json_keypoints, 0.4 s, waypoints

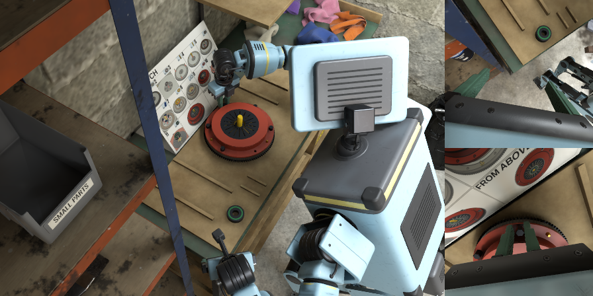R 643 -135 71, 0 0 -100, -34 -94 0, 21. L 289 398 154, 33 -35 -88, -72 -70 0, 110. Base. Camera 89 724 1237, 31 -48 -82, -84 -55 0
{"right": {"points": [643.1, -135.5, 191.0, 650.4, -116.0, 71.1, 636.5, -154.2, 70.9]}, "left": {"points": [248.9, 439.8, 259.6, 241.9, 353.1, 154.4, 335.3, 443.5, 154.0]}, "base": [0.0, 0.0, 0.000]}

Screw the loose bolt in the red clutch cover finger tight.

{"right": {"points": [643.3, -133.9, 191.0, 643.3, -113.0, 71.1, 643.6, -153.7, 70.9]}, "left": {"points": [248.8, 439.8, 259.6, 241.8, 353.1, 154.4, 335.3, 443.5, 154.0]}}
